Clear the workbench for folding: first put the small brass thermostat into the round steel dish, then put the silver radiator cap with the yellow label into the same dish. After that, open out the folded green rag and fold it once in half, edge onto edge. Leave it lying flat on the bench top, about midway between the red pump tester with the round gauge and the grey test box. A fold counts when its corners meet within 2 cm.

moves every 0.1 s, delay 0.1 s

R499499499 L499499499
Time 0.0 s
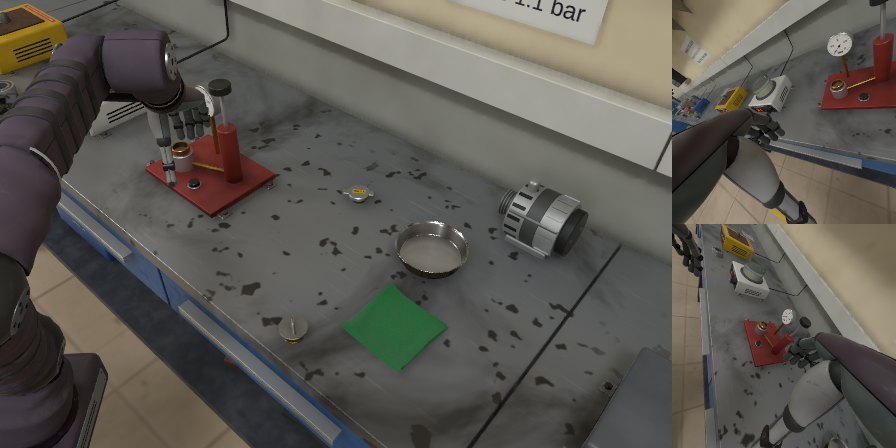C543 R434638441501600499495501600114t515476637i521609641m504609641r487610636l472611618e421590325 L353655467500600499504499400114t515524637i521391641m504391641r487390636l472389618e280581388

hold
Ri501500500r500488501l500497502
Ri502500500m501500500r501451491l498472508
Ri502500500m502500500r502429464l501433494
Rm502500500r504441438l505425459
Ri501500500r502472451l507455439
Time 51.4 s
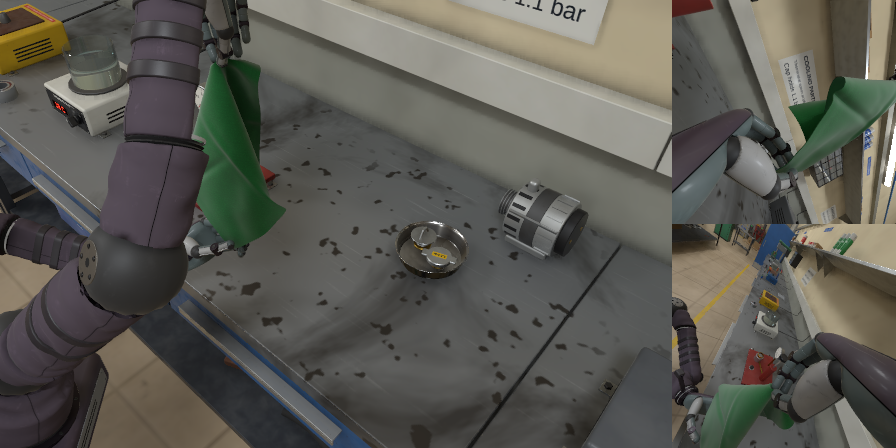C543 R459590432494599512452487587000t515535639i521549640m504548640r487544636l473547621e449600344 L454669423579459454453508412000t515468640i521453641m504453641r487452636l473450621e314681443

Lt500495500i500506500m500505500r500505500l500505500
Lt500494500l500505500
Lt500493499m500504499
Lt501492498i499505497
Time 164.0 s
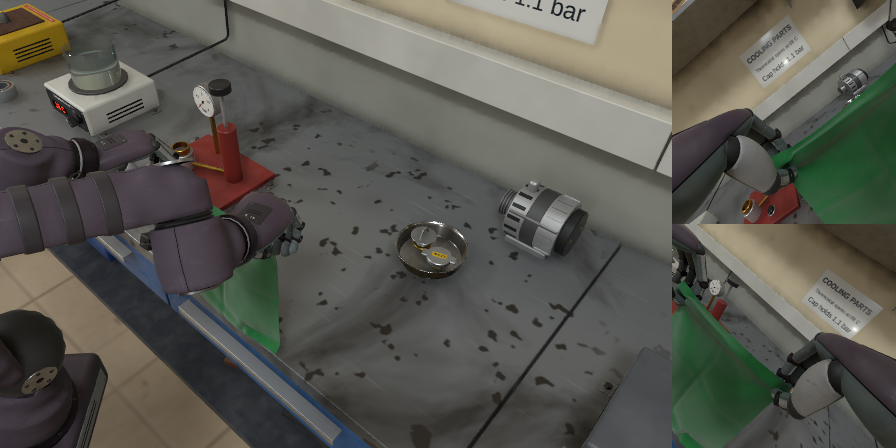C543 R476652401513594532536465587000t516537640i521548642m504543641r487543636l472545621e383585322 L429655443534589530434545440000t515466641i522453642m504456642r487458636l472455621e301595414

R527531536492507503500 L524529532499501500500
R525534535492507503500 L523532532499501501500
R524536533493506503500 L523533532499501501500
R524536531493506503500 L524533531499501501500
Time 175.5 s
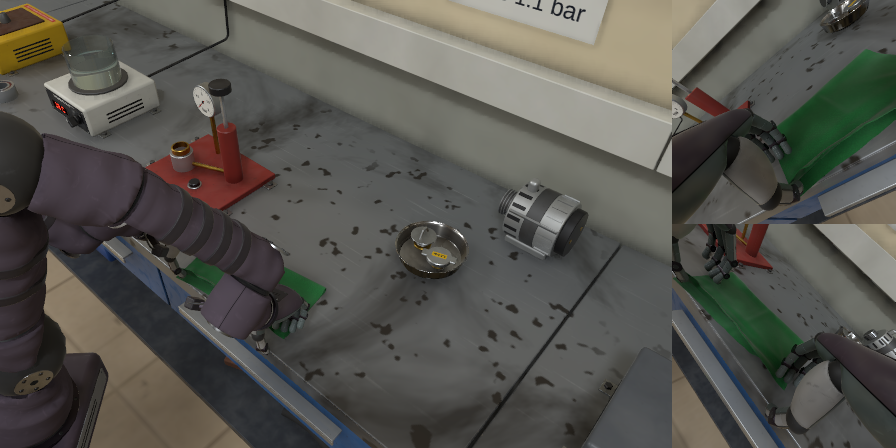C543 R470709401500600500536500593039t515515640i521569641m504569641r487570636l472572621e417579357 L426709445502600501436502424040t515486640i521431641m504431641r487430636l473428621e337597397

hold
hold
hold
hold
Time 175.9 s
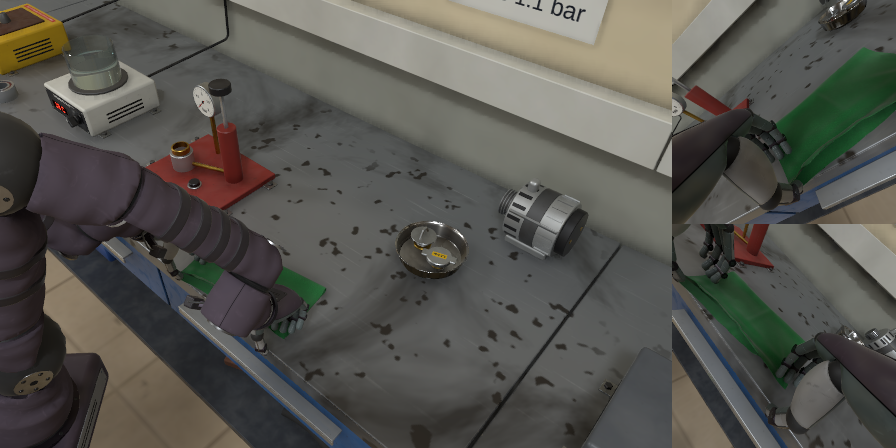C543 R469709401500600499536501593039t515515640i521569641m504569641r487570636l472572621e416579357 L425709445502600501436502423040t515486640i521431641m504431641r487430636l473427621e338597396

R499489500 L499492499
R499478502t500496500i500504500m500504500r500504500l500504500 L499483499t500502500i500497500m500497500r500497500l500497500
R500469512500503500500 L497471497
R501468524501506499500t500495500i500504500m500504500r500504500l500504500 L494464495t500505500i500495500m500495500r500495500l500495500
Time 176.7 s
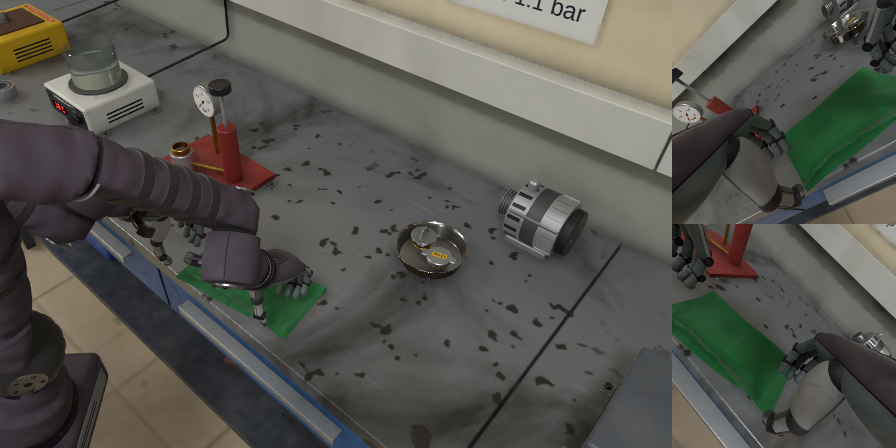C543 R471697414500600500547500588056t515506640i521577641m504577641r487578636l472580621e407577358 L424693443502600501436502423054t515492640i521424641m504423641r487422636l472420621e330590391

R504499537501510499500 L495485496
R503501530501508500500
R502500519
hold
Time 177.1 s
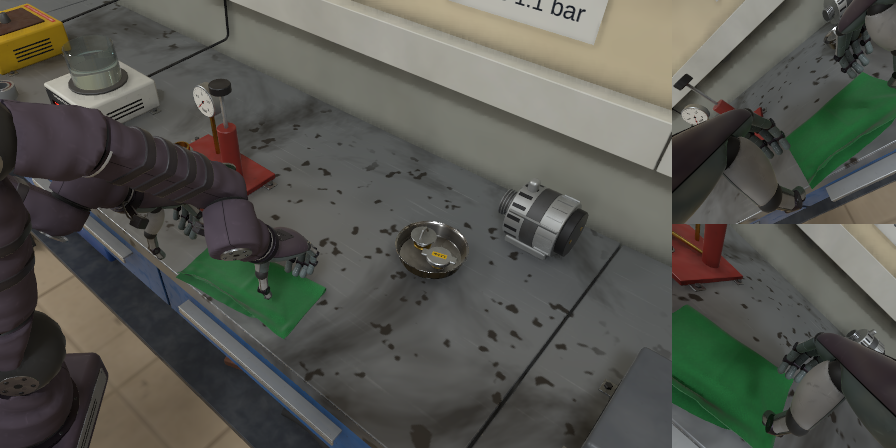C543 R473697425500600500555500583056t515506640i521577641m504577641r487578636l472580621e409577365 L422689442501600501436501423056t515494640i521423641m504422641r487422636l472419621e328589391

R499499503500501499500
hold
hold
hold
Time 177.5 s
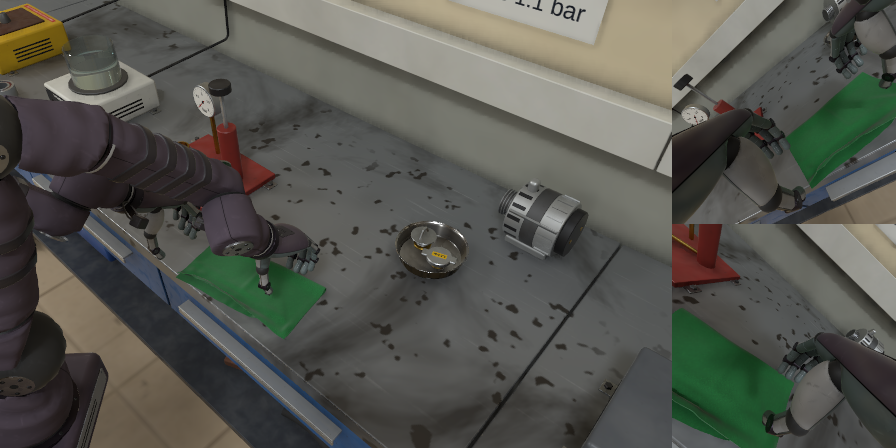C543 R473697426501600500556500583056t515506640i521577641m504577641r487578636l472580621e408577366 L422689442501600501436501423056t515494640i521423641m504422641r487422636l472419621e328589391

hold
R499510499
R499521498
R500529498
R500530499
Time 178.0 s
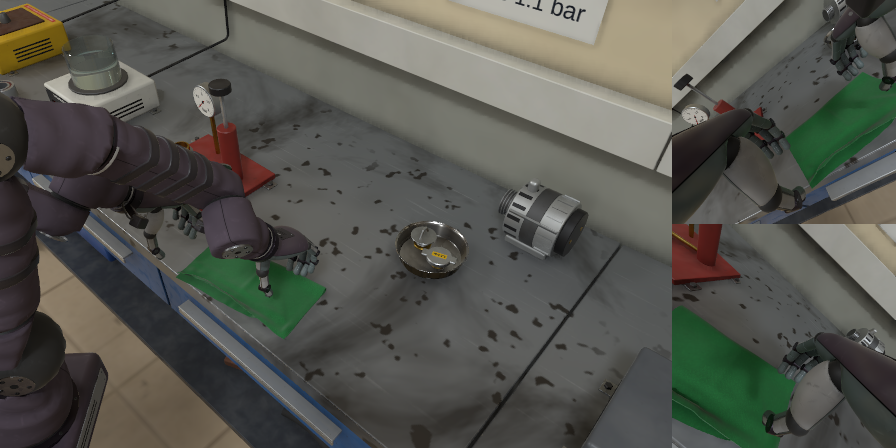C543 R473701425501600500556499583056t515506640i521577641m504577641r487578636l472580621e414578366 L422689442501600501436501423056t515494640i521423641m504422641r487422636l472419621e328589391

R499527499
R498521500e527510502
R498513500
hold
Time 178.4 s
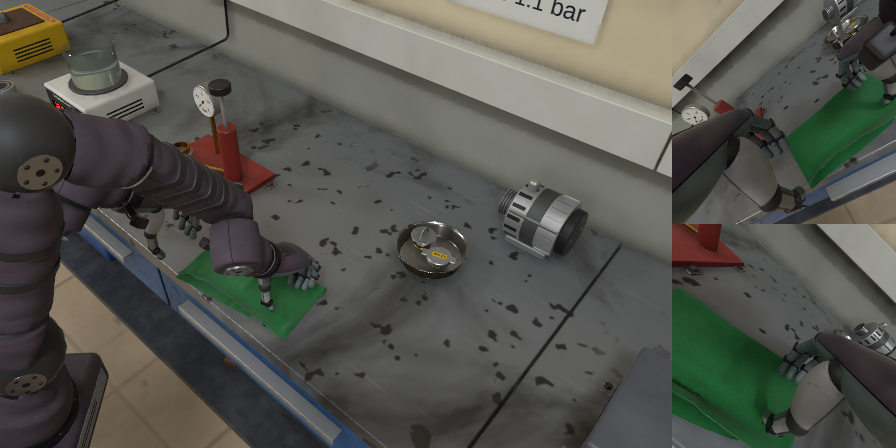C543 R473710425501600500556500583056t515506640i521577641m504577641r487578636l472580621e422581366 L422689442501600501436501423056t515494640i521423641m504422641r487422636l472419621e328589391

R499502500
hold
hold
hold
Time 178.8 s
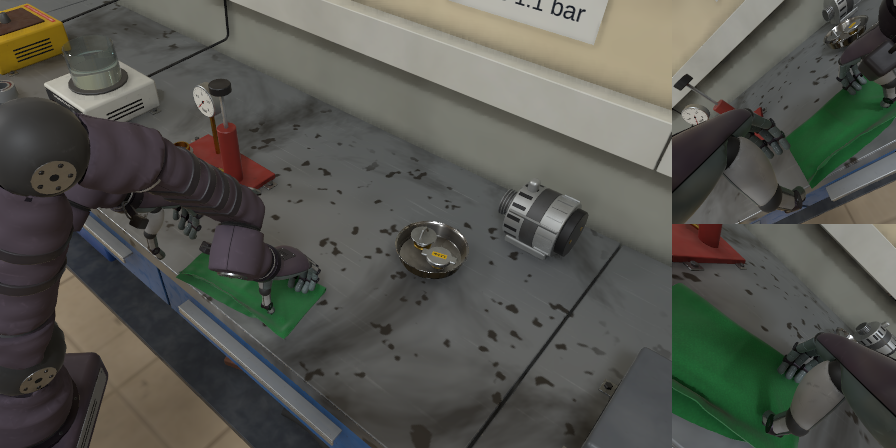C543 R473711425501600500556500583056t515506640i521577641m504577641r487578636l472580621e423582366 L422689442501600501436501423056t515494640i521423641m504422641r487422636l472419621e328589391

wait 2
R499498500t499500500i499501500
hold
R499497500m500501500
R504497500
R512497499501501500500
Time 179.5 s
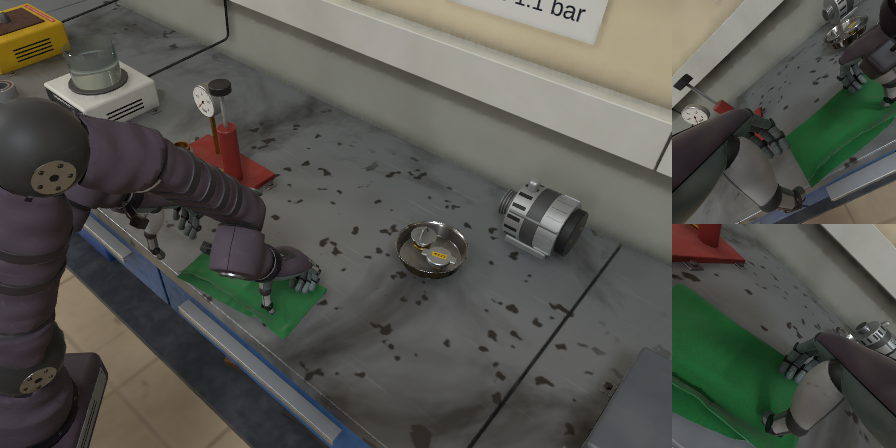C543 R473711425501600500556500583056t515506639i520578641m504578641r487578636l472580621e423582366 L423689442501600501436501423056t515494640i521423641m504422641r487422636l472419621e328589391

R524497498
R535498496500502500500i501500500
R542499495500502500500
R546500495500503500500
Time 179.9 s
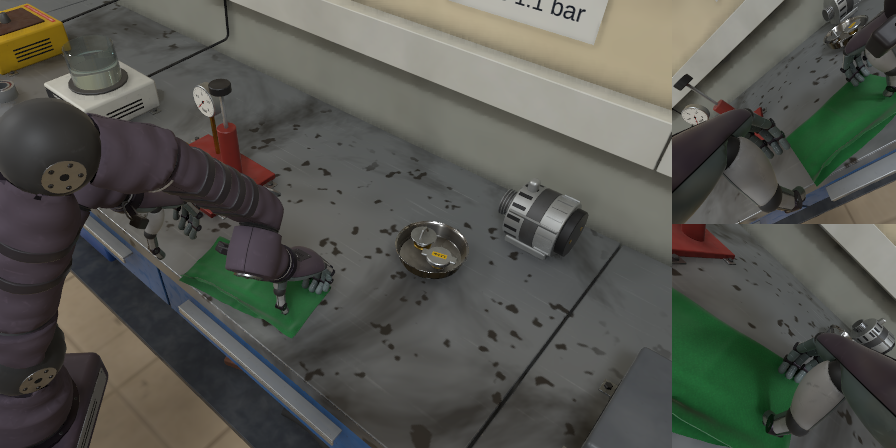C543 R483711425500600500557500582057t515506639i521578641m504578641r487578636l472580621e427583369 L423689442501600501436501423056t515494640i521423641m504422641r487422636l472419621e328589391

R547500494
R547500494500503499500
R547500493500503499500m500499500
R547500492500503500500
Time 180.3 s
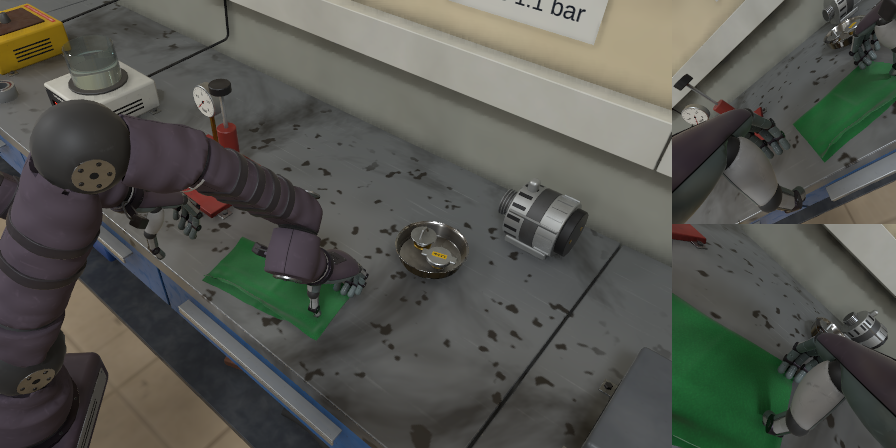C543 R499711423500600500560500580056t515506639i521578641m504578640r487578636l472580621e433587374 L422689442501600501436501423056t515494640i521423641m504422641r487422636l472419621e328589391

R547499490500503500500
R546499487500504500500t501500500
R545499483500504499500i499500500m500501500
R544500480500504499500
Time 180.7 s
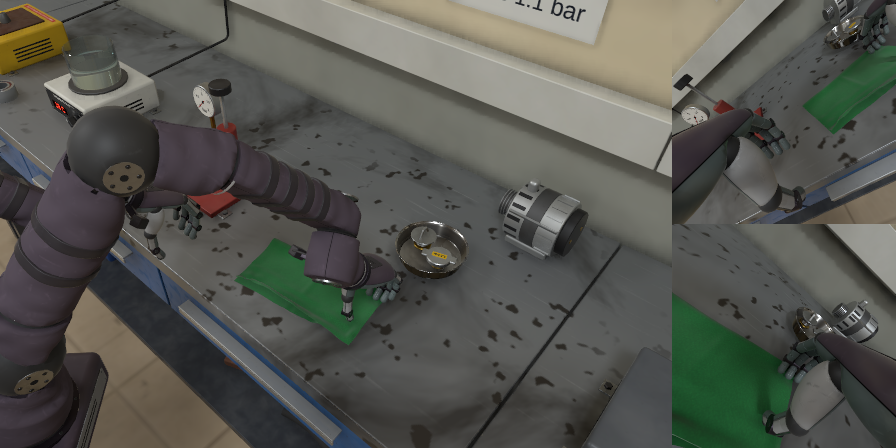C543 R515711419500600500563500578056t516506640i521578640m504577640r487578636l472580621e439592378 L423689442501600501436501423056t515494640i521423641m504422641r487422636l472419621e328589391

R542499479501504499500
R540499480501504499500t499500500m500501501
R535500482
R528500485500503500500
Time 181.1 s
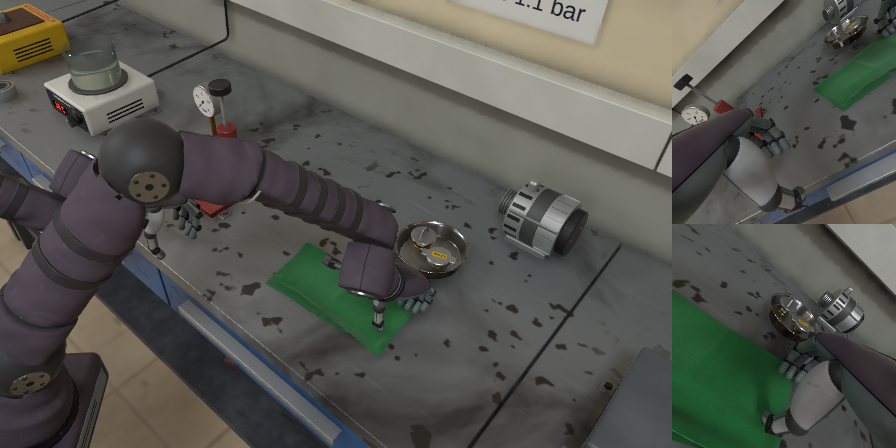C543 R528711413501600500566499575056t516506639i520578640m504578641r487578636l472580621e445597379 L422689442501600501436501423056t515494640i521423641m504422641r487422636l472419621e328589391

R519500488
R510500493
hold
R500500499
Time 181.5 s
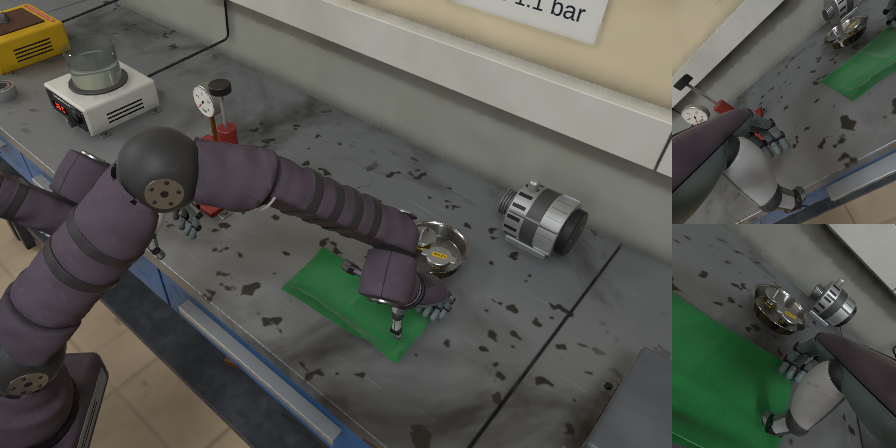C543 R533711410500600500567500574056t515506639i520578640m504578641r487578636l472580621e448599380 L422689442501600501436501423056t515494640i521423641m504422641r487422636l472419621e328589391

hold
hold
R500500500
R505500499
R512500497500501499500
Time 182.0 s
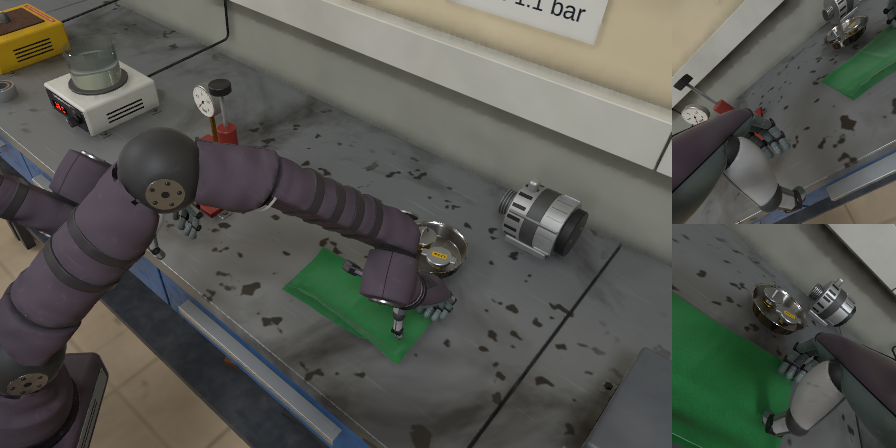C543 R534711410500600500567500574056t515506639i520578640m504577641r487578636l472580621e448599380 L422689442501600501436501423056t515494640i521423641m504422641r487422636l472419621e328589391

R518500496
R522500495t499501500
R525500495501501500500
R525500495501501500500i501500500
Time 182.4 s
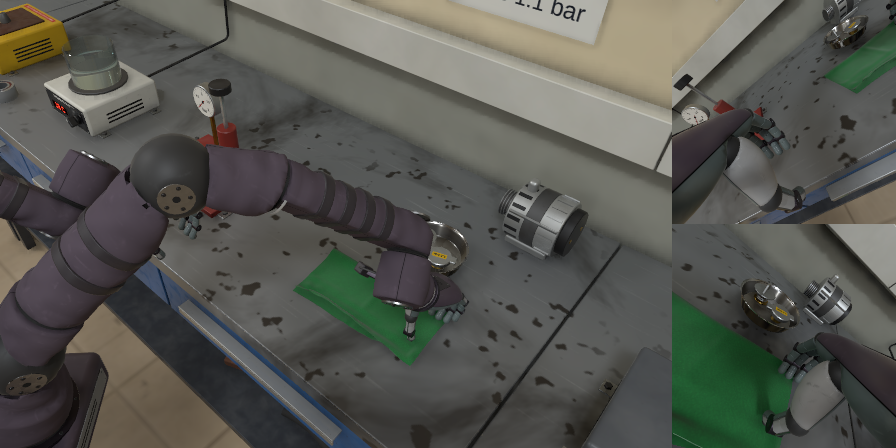C543 R541711408501600500568499573056t515507639i520578640m504578641r487578636l472580621e452603381 L422689442501600501436501423056t515494640i521423641m504422641r487422636l472419621e328589391

R523500496
R518500496500501499500
R511500498m499500499
Rt500500501
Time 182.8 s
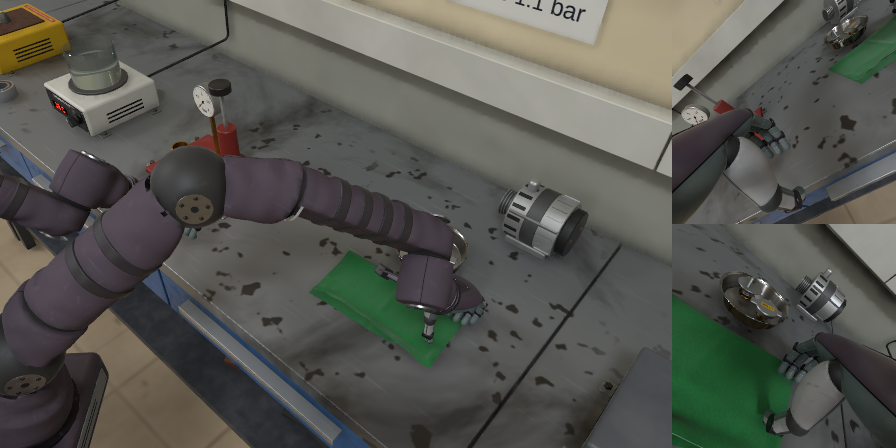C543 R548711407501600500569499573056t515507639i521578640m504578641r487578636l472580621e455607382 L422689442501600501436501423056t515494640i521423641m504422641r487422636l472419621e328589391

Rt500499501
hold
R499501500m501500501
hold
R499494499t499500499 L498497500t500505500i500495500m500495500r500495500l500495500
R498482498 L496492500
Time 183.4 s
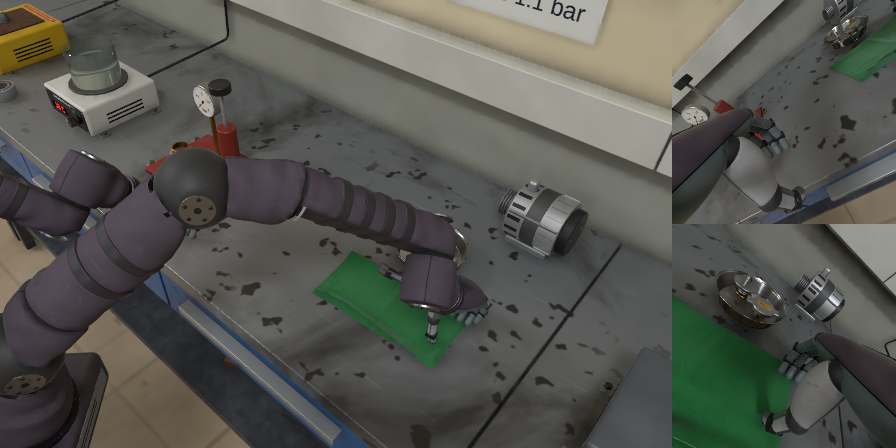C543 R549710407501600500569499572056t515506640i521578640m504578641r487578636l472580621e455608382 L422689442501600501436501423058t515495640i521422641m504421641r487421636l472418621e328589391

R493468499t499497499i500502500m500502500r500503500l500503500 L495487500t500509500i500490500m500491500r500490500l500490500
R483455500501499499500t500497500 L493483500r500493500
R467454504501498499500t501493500i500507500m500507500r500507500l500507500 L493482500t500510500i500490500m500490500r500490500l500491500
R451460507501497500500 L492482501l500494500
